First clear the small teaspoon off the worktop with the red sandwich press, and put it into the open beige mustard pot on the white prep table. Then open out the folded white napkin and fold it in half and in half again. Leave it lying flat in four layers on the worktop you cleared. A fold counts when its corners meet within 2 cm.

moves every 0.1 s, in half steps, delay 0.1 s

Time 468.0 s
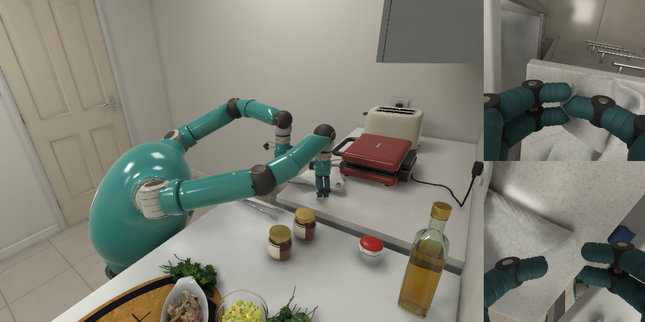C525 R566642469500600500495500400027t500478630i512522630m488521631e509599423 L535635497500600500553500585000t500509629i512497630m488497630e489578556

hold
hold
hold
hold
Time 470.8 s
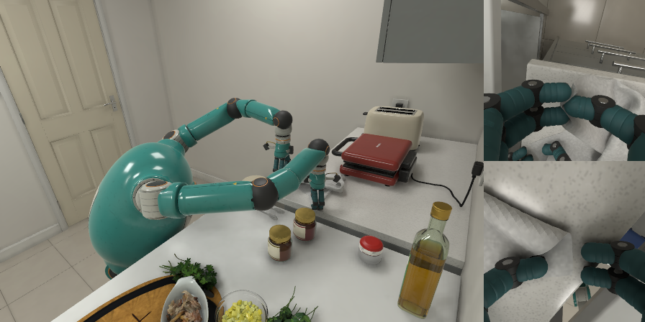C525 R561655468500600500495500400027t500478629i512522630m488521630e509606415 L535635497500600500553500585000t500509629i512497630m488497630e489578556

hold
hold
hold
hold
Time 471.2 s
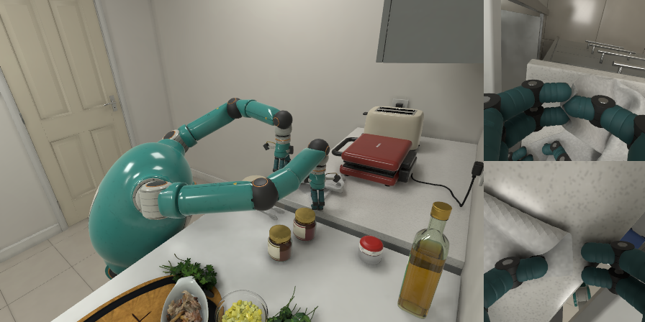C525 R561655468500600500495500400027t500477629i512522630m488522630e509606415 L535635497500600500553500585000t500509629i512497630m488497630e489578556

hold
Rt500504500i500496500m500496500
Rt500505500m500495500
Ri500495500
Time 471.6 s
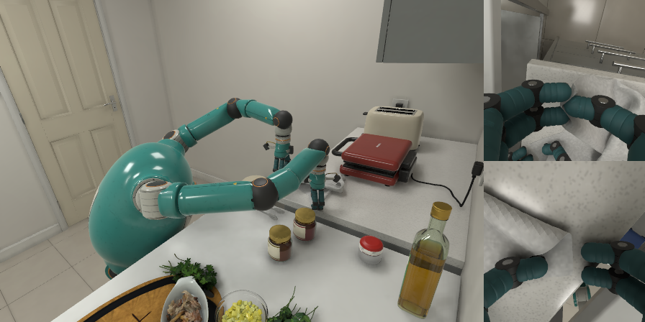C525 R561655468500600500495500400026t500478629i512521630m488521630e509606415 L535635497500600500553500585000t500509629i512497630m488497630e489578556

Rt500503500i500495500m500495500
Rt500502500i500495500m500495500
Rt500503500i500495500m500495500
R500502500t500503500i500495500m500495500
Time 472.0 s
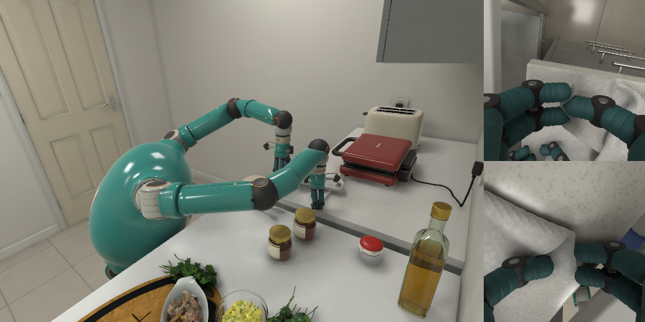C525 R561655468500600500495500400015t500483629i512515630m488515630e509606415 L535635497500600500553500585000t500509629i512497630m488497630e489578556

R500504500t500504500i500495500m500495500
Rt500504500i500495500m500495500
R500506500t500504500i500495500m500495500
Rt500504500i500495500m500495500
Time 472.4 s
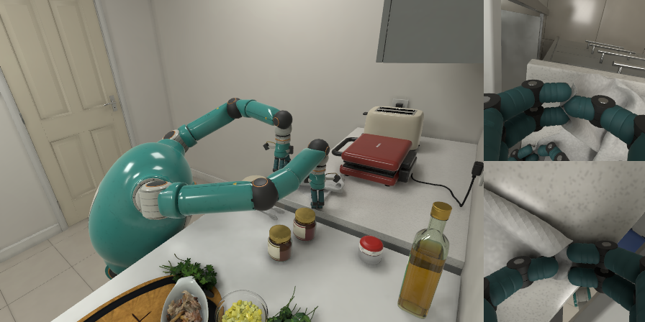C525 R561655468500600500495500400005t500487629i512510630m488509630e509606415 L535635497500600500553500585000t500509629i512497630m488497630e489578556

R500504500t500503500i500496500m500495500
Rt500504500i500496500m500496500
Rt500504500i500496500m500495500
Rt500504501i500496501
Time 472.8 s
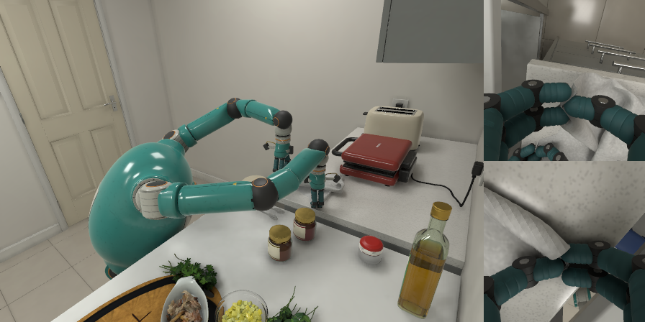C525 R561655468500600500495500400000t500491629i512505630m488504630e509606415 L535635497500600500553500585000t500509629i512497630m488497630e489578556

Rt500501500i500499500m500499500
Rt500504498i500496498m500496498
Rt500507495i500493496m500494496
Rt500508495i500493496m500493496
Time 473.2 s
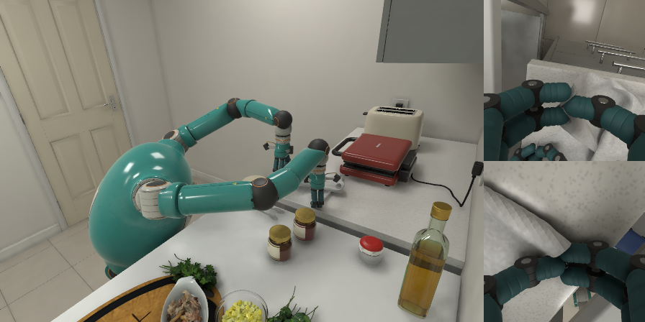C525 R561655468500600500495500400000t500492630i512504631m488504631e509606415 L535635497500600500553500585000t500509629i512497630m488497630e489578556

hold
hold
R500486502
R500472504
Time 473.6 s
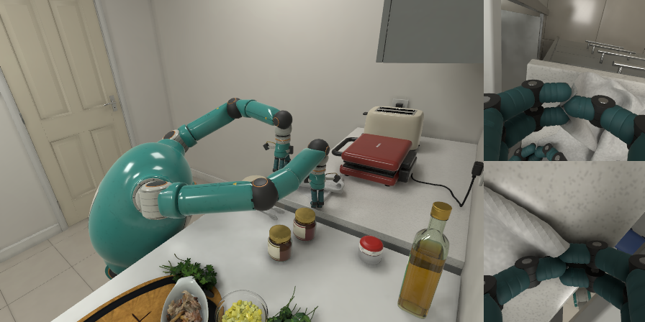C525 R561655468500600500495500400000t500492629i512503631m488503630e509606415 L535635497500600500553500585000t500509629i512497630m488497630e489578556

R500464506
R500466506
R500480502
hold
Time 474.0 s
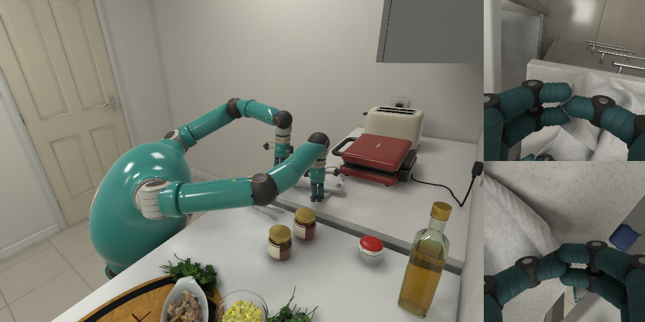C525 R561648469500600500495500400000t500492629i512503631m488503631e509603417 L535635497500600500553500585000t500509629i512497630m488497630e489578556

hold
hold
hold
hold
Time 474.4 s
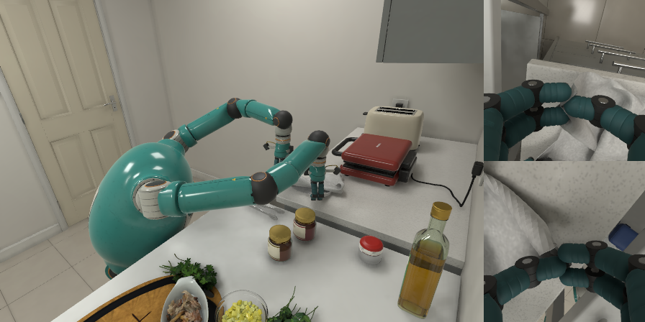C525 R561647469500600500495500400000t500493629i512503631m488503631e509602417 L535635497500600500553500585000t500509629i512497630m488497630e489578556

hold
hold
hold
hold
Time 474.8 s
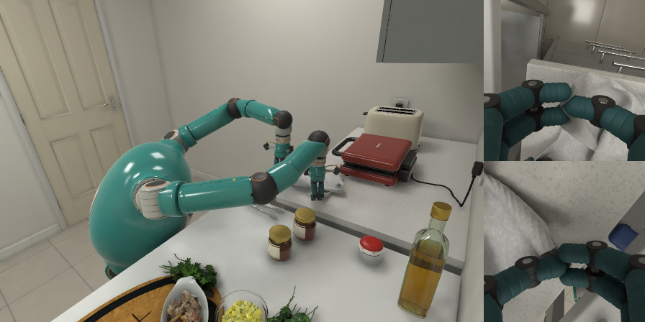C525 R561647469500600500495500400000t500493629i512503631m488503631e509602417 L535635497500600500553500585000t500509629i512497630m488497630e489578556

hold
hold
hold
hold
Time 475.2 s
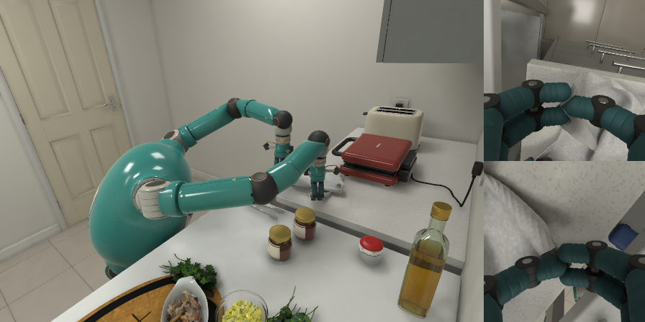C525 R561647469500600500495500400000t500493629i512503631m488503631e509602417 L535635497500600500553500585000t500509629i512497630m488497630e489578556

hold
hold
hold
hold
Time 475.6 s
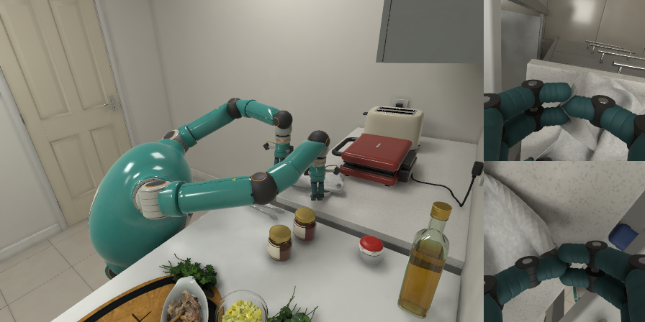C525 R561647469500600500495500400000t500493629i512503631m488503631e509602417 L535635497500600500553500585000t500509629i512497630m488497630e489578556

R506490496500492498500 L502494500
R510480493498482494500 L504488500500502498500
R515472489497474490500 L504482500498502496500
R517466487497470490500 L506478502
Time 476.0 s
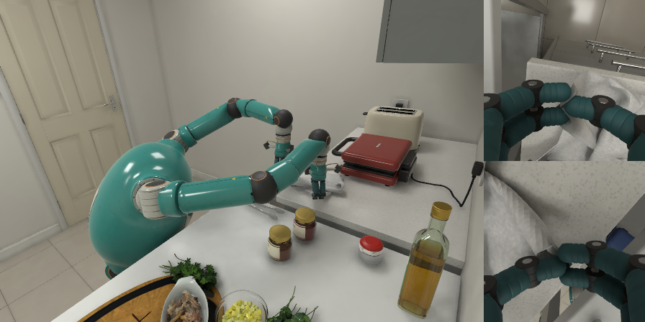C525 R562645468502600500501500400000t500493629i512503631m488503631e509601417 L535634497501600500553500585000t500509629i512497630m488497630e489577556

R519462485497468488500 L506476502498502496500
R519464483495466488500 L506476500498502496500
R519464485495466488500 L506476500498502496500
R521462487497466488500 L508476500498502496500
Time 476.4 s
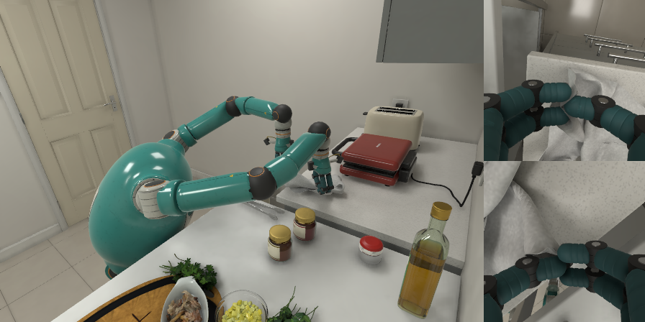C525 R567638465511599498525495403000t500493629i512503631m488503631e508597416 L537629498504600498554499584000t500509629i512497630m488497630e488575557

R521462487497466486500 L508476502498502496500
R521462487495466486500 L506474502498502496500
R523460489493468486500 L508472504498502494500
R527458491493470484500 L510468507498502494500
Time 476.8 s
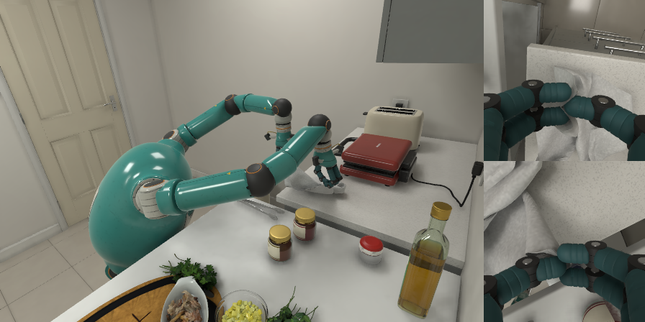C525 R571629462521598499549489414000t500493629i512503631m488503631e506593414 L538623498507600497555499583000t500509629i512497630m488497630e487573557

R530452494491472479500 L510460509498502492500
R534450496489474477500 L511454511497502490500
R534448500489474475500 L511454513495502488500
R536448502489476475500 L513454515495504488500
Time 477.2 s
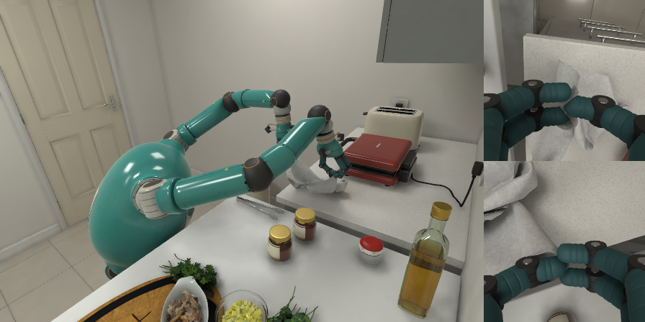C525 R579619461535594499564475427000t500493629i512502630m488503631e505588414 L541614500513599495557497582000t500509629i512497630m488497630e485570558

R538448500487476475500 L513454515497504490500
R538450500487476475500 L513454515497502490500
R538448500489476475500 L511452515497502488500
R536448502489476475500 L511452515495502488500
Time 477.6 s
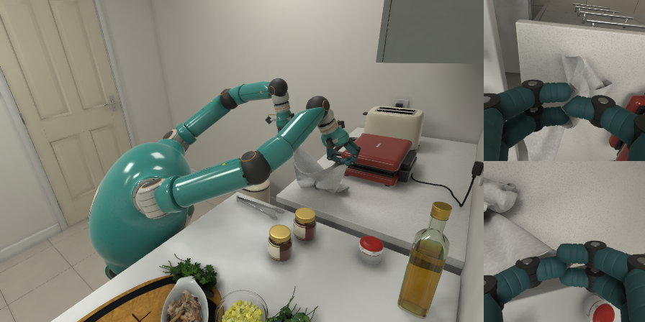C525 R587607461552586499570457443000t500493629i512502630m488503631e504584416 L544604503521597491558495581000t500509629i512497630m488497630e482567561

R536448502489476473500 L513454515495502488500
R538448502489476473500 L513454515497504490500
R538448500487474475500 L513452513497504490500
R536450502487476475500 L513454515497502488500
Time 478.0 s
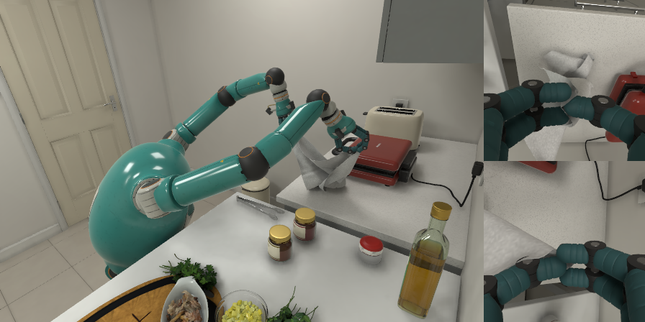C525 R596595462567574503569440461000t500493629i512502630m488503631e503582416 L546594506530595487559492580000t500509629i512497630m488497630e479564563

R534452504483480475500 L513456517497500488500
R530456506479484475500 L513458515497500488500
R530458508477488475500 L513460515497500486500
R528460508475488475500i500495497 L513460517497500486500
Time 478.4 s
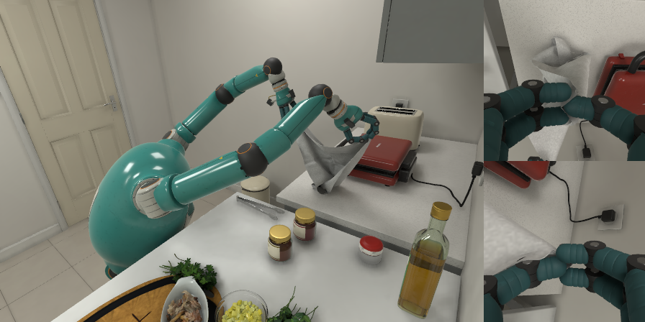C525 R603584463578562506562424481000t500493629i512502630m488503631e503579419 L550584509538591484559489580000t500509629i512497630m488497630e477562564

R528458510475488475500 L511460517497500488500
R528460510477488475500 L513460515499500488500
R528460508477488475500 L513460515499500486500
R528458506477488475500 L513462515497500486500
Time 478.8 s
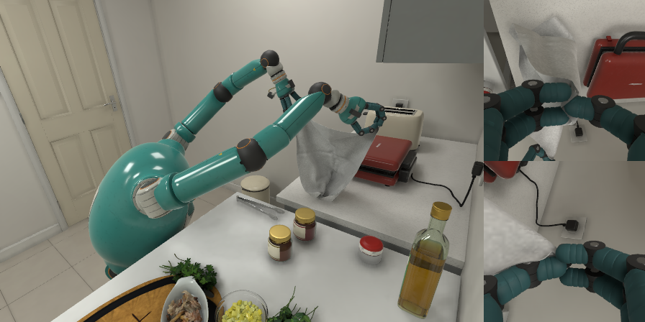C525 R610575465588547504547412501000t500493629i512501630m488503631e502578423 L553575513547587483558485580000t500509629i512497630m488497630e475560565

R528458508475488475500 L513462519497500486500
R528458510475486475500 L513460517497500488500
R528460508477488475500 L511462515497502488500
R526466505479490477500 L511466513499500488500
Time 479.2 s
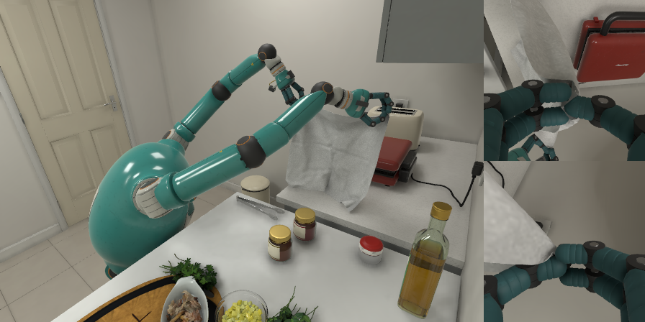C525 R616565466595531506529407522000t500493629i512501630m488503631e502577427 L556566517555581480556481580000t500509629i512497630m488497630e473559566

R522472505483492481500 L509472513499500490500
R514480505489494487500 L508480508498500494500
R508490502494496494500 L504490504
L500498500500500498500
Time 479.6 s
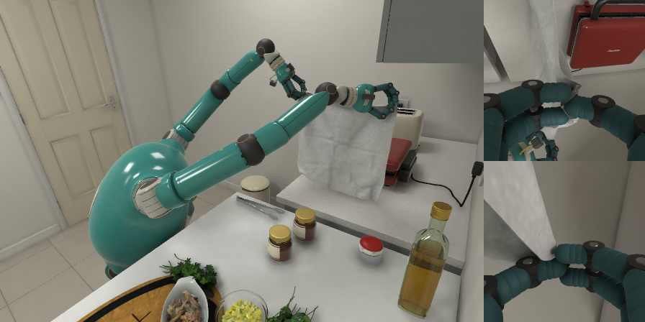C525 R621558468598518510514407535000t500493629i512501630m488503631e502578431 L558559519561577479555478580000t500509629i512497630m488497630e472558566

hold
hold
hold
hold
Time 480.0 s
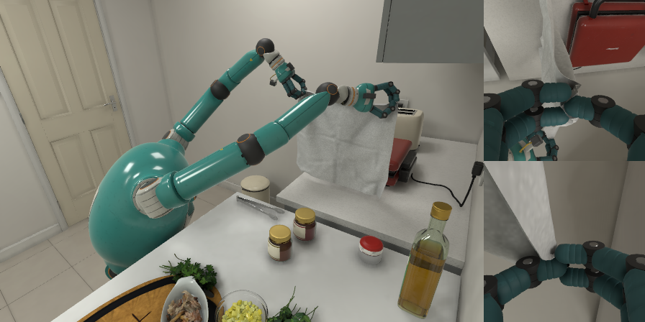C525 R621558468598517510513408536000t500493629i512501630m488503631e502578432 L558559519561576479555478580000t500509629i512497630m488497630e472558567

hold
hold
hold
hold
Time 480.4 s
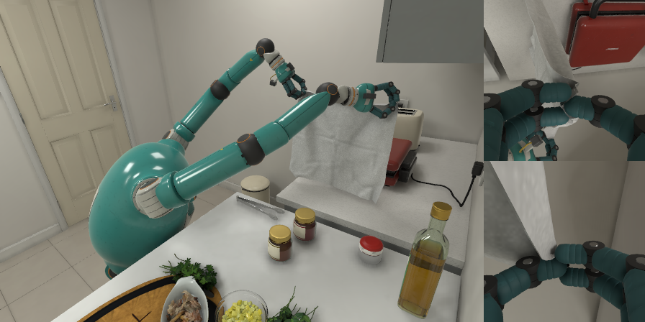C525 R621558468598517510513408536000t500493629i512501630m488503631e502578432 L558559519561576479555478580000t500509629i512497630m488497630e472558567

hold
hold
hold
hold
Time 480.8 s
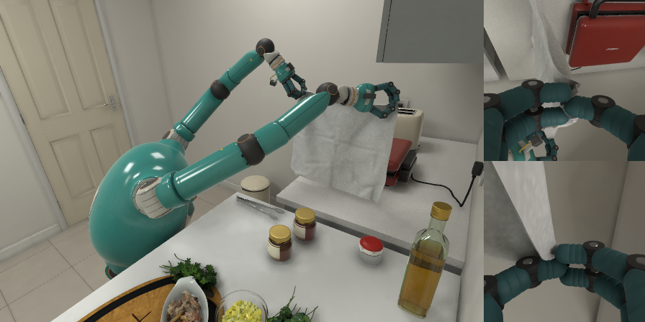C525 R621558468598517510513408536000t500493629i512501630m488503631e502578432 L558559519561576479555478580000t500509629i512497630m488497630e472558567

hold
hold
hold
hold
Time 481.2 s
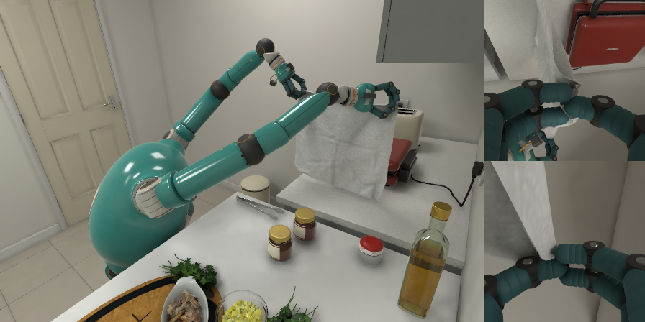C525 R621558468598517510513408536000t500493629i512501630m488503631e502578432 L558559519561576479555478580000t500509629i512497630m488497630e472558567

hold
hold
hold
hold
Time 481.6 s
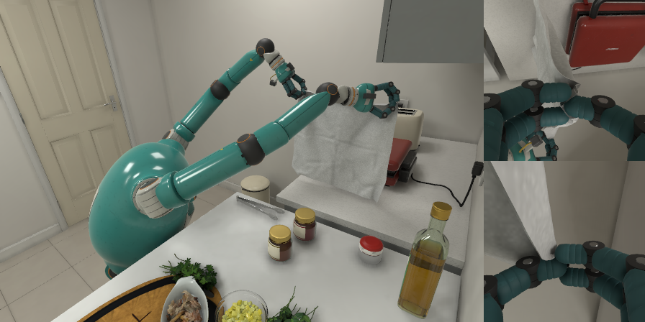C525 R621558468598517510513408536000t500493629i512501630m488503631e502578432 L558559519561576479555478580000t500509629i512497630m488497630e472558567

hold
hold
hold
hold
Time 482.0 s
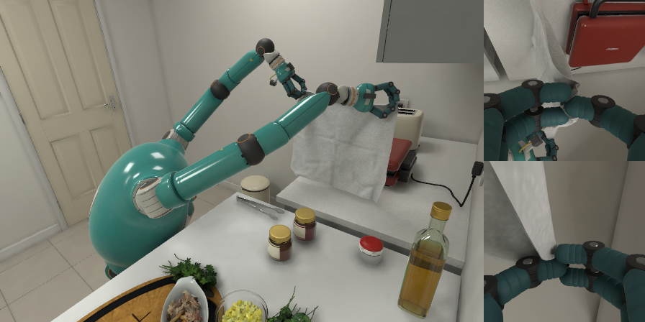C525 R621558468598517510513408536000t500493629i512501630m488503631e502578432 L558559519561576479555478580000t500509629i512497630m488497630e472558567

hold
hold
hold
hold
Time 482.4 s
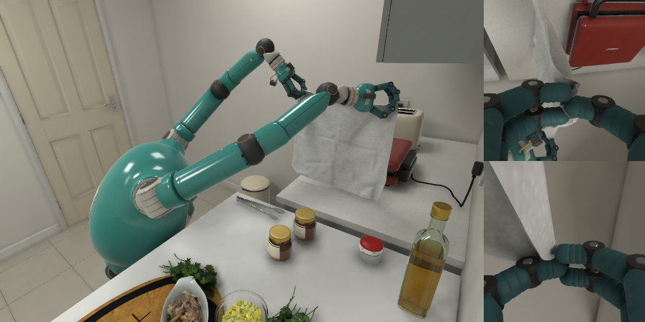C525 R621558468598517510513408536000t500493629i512501630m488503631e502578432 L558559519561576479555478580000t500509629i512497630m488497630e472558567

hold
hold
hold
hold
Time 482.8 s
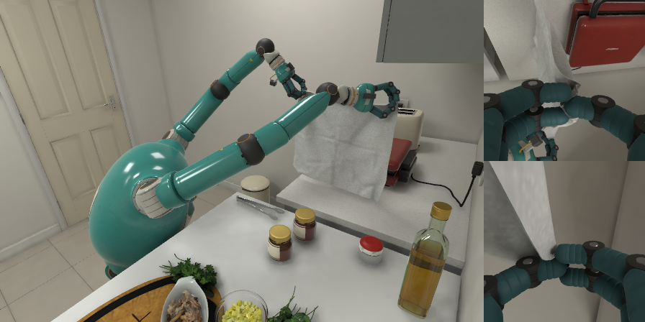C525 R621558468598517510513408536000t500493629i512501630m488503631e502578432 L558559519561576479555478580000t500509629i512497630m488497630e472558567

hold
hold
hold
hold
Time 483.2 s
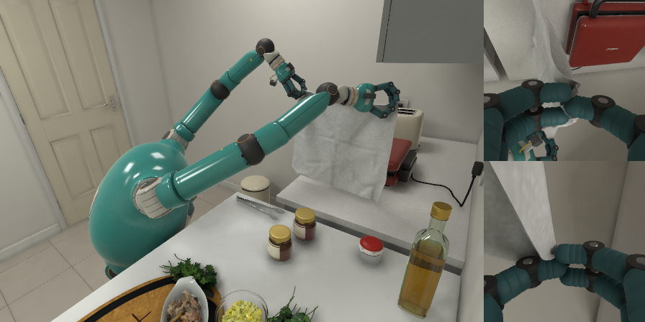C525 R621558468598517510513408536000t500493629i512501630m488503631e502578432 L558559519561576479555478580000t500509629i512497630m488497630e472558567

hold
hold
hold
hold
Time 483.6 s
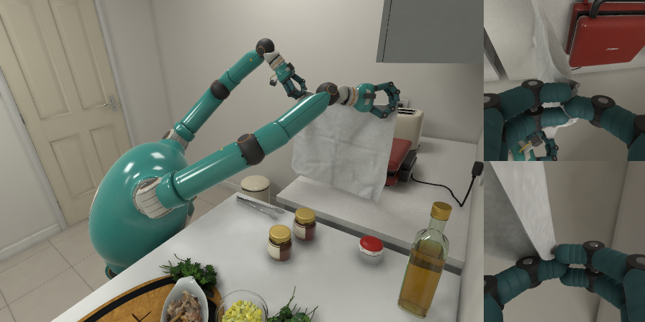C525 R621558468598517510513408536000t500493629i512501630m488503631e502578432 L558559519561576479555478580000t500509629i512497630m488497630e472558567

hold
hold
hold
hold
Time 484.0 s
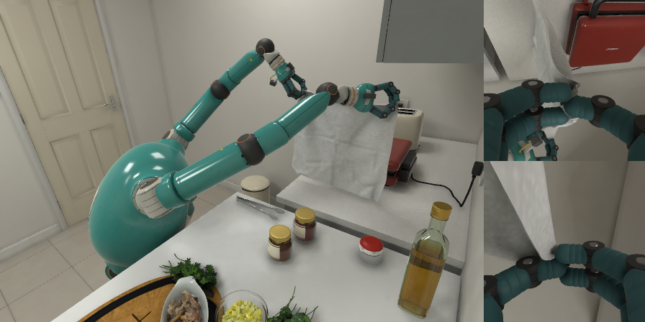C525 R621558468598517510513408536000t500493629i512501630m488503631e502578432 L558559519561576479555478580000t500509629i512497630m488497630e472558567

hold
hold
hold
hold
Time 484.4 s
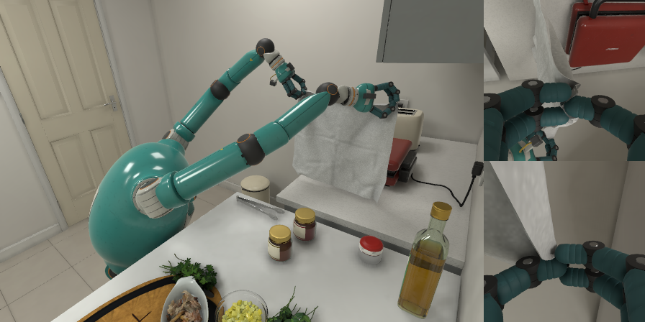C525 R621558468598517510513408536000t500493629i512501630m488503631e502578432 L558559519561576479555478580000t500509629i512497630m488497630e472558567

hold
hold
hold
hold
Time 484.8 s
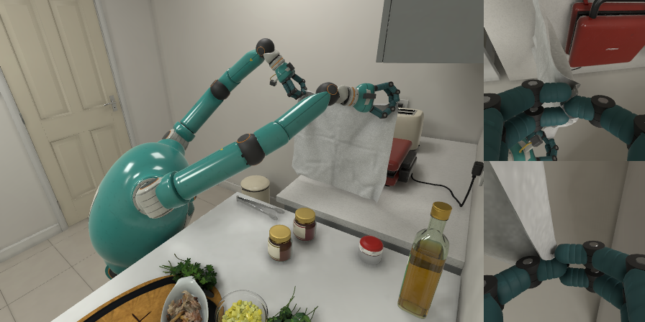C525 R621558468598517510513408536000t500493629i512501630m488503631e502578432 L558559519561576479555478580000t500509629i512497630m488497630e472558567

hold
hold
hold
hold
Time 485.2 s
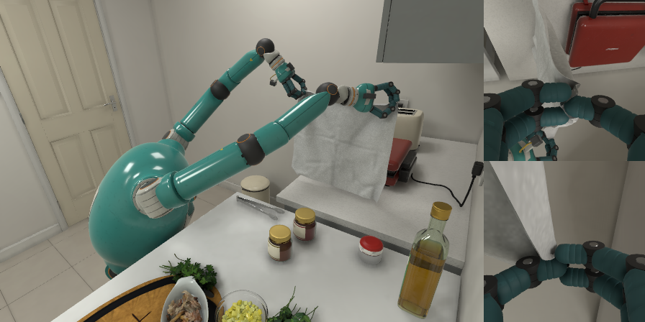C525 R621558468598517510513408536000t500493629i512501630m488503631e502578432 L558559519561576479555478580000t500509629i512497630m488497630e472558567

hold
hold
hold
hold
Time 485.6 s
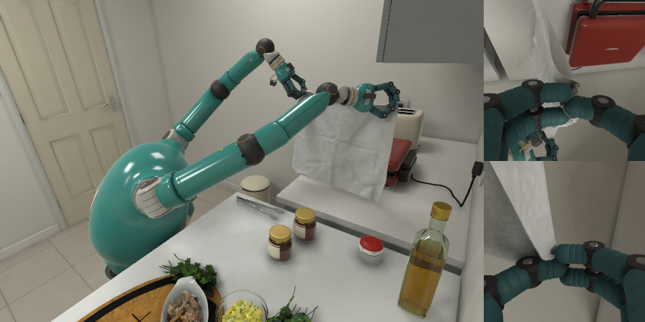C525 R621558468598517510513408536000t500493629i512501630m488503631e502578432 L558559519561576479555478580000t500509629i512497630m488497630e472558567

hold
hold
hold
hold
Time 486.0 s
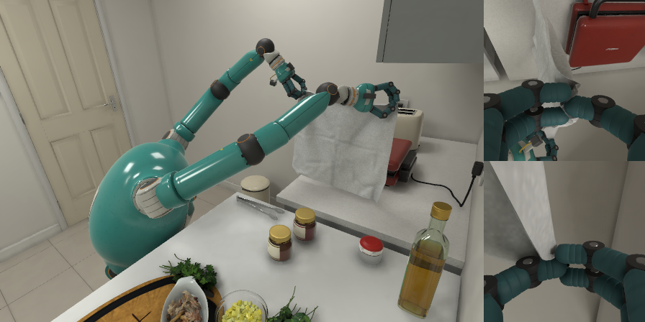C525 R621558468598517510513408536000t500493629i512501630m488503631e502578432 L558559519561576479555478580000t500509629i512497630m488497630e472558567

hold
hold
hold
hold
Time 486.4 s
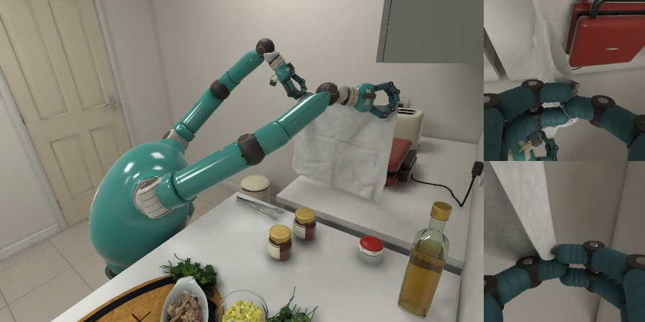C525 R621558468598517510513408536000t500493629i512501630m488503631e502578432 L558559519561576479555478580000t500509629i512497630m488497630e472558567

hold
hold
hold
hold
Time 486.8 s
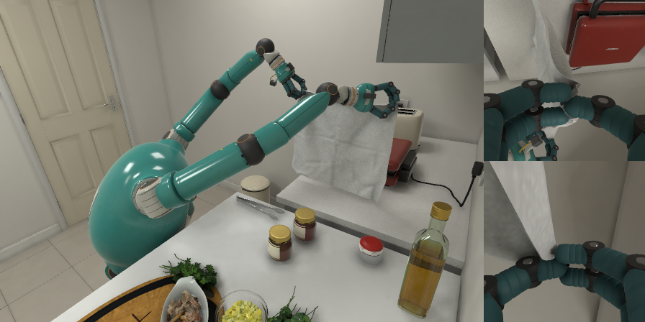C525 R621558468598517510513408536000t500493629i512501630m488503631e502578432 L558559519561576479555478580000t500509629i512497630m488497630e472558567

hold
R501514488498502504500 L498524492500502508500e502500496
R497530476496504508500 L493548482499502516500
R490544463495506514500 L486560471499502520500
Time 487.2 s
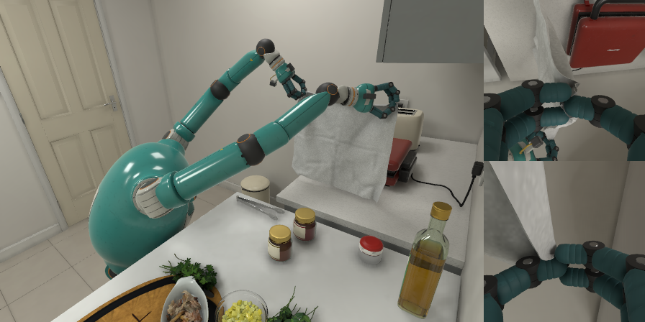C525 R621559467598519509514408536000t500493629i512501630m488503631e502578431 L558561519559578479556479580000t500509629i512497630m488497630e472558566

R479552455499508520500 L476564463501502520500
R467554454503508522500 L466562456503502518500
R461556452503508524500 L463558454505502516500
R459558450503508526500 L463558452505500516500
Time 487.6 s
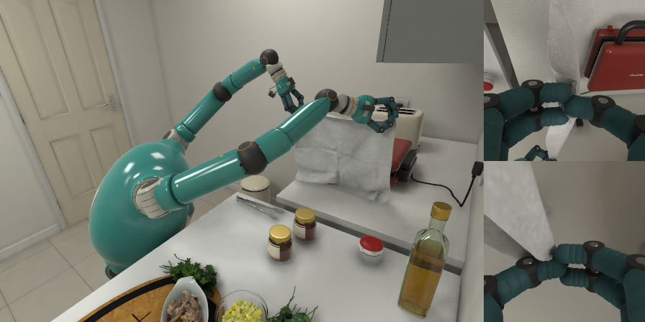C525 R617570458595531504528411536000t500493629i512501630m488503631e502579418 L552575511547585479559487579000t500509629i512497630m488497630e475560566

R461558452505508526500 L463558452505500516500
R461556452505508526500 L463558454505502516500
R461556452503508526500 L463556454503502516500
R461558452503510526500 L465556454503500516500
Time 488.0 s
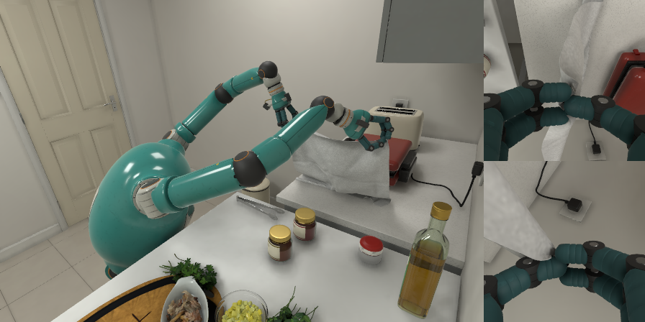C525 R608584447587549499547417531000t500493629i512501630m488503631e500581405 L544588500537591482561491579000t500509629i512497630m488497630e477562564

R461558450505510526500 L465558454505500516500
R461558450505508526500 L463556452505500514500
R461556450503508524500 L463554450505500514500
R459554450503510522500 L461552450505502514500
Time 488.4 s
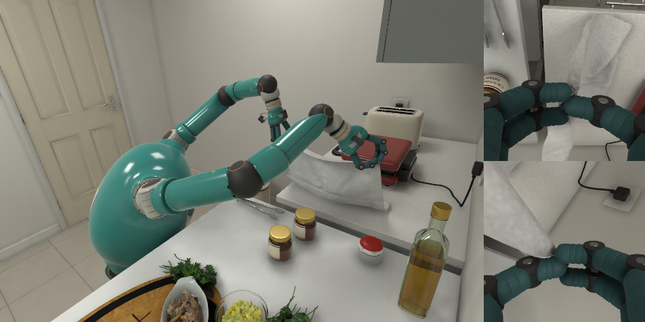C525 R599597435576565495564427525000t500493629i512501630m488503631e497583395 L536601490526595485562495578000t500509629i512497630m488497630e480564559

R459552448501510522500 L459550450505502514500
R457550445499510520500 L457546447505500512500
R455548443499512518500 L457544445505500510500
R455546443499512518500 L457542443507500510500e505502450
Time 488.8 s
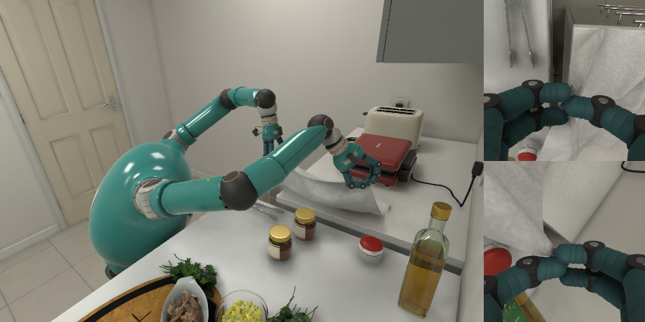C525 R589609424565576490576438519000t500493629i512501630m488503630e493585386 L526612479516598489563498578000t500509629i512497630m488497630e483566550

R455546443497510518500 L457542443507500510500
R455546443497510518500 L457540443505500510500
R455546443499510516500 L455542445505500510500
R455546443499510516500 L457542445507500510500
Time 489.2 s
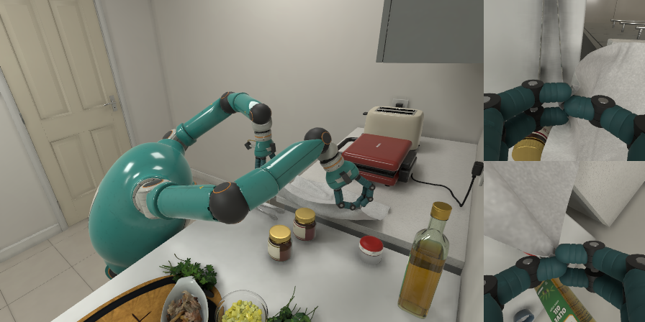C525 R579619411553583484585448514000t500493629i512501630m488503630e488588377 L517621466508600494563499578000t500509629i512497630m488497630e485568539

R457542445497510516500 L459540448507500510500
R464536456497510514500 L464532456504500508500
R476526469499506510500 L476524469502500506500
R487514483500504506500 L487512483
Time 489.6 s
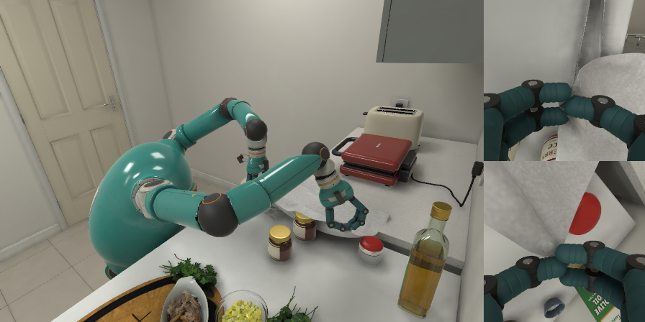C525 R569629399542588479590458508000t500493629i512501630m488503630e483590371 L508630455501600499563500578000t500509629i512497630m488497630e485571527

hold
R500500500500500502500 L500500500500500500500
L500500502
hold
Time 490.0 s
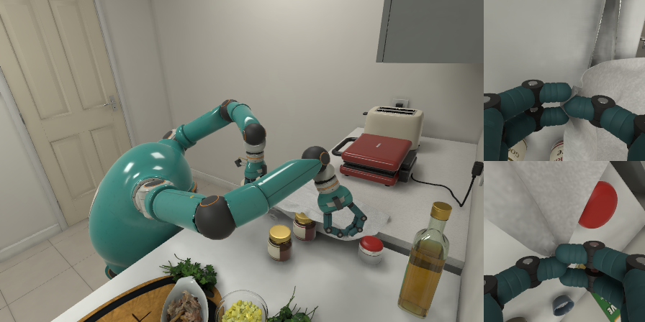C525 R567631397539589478592461506000t500493629i512501630m488503630e482590369 L506631453499600500563501578000t500509629i512497630m488497630e485572525

hold
hold
hold
hold
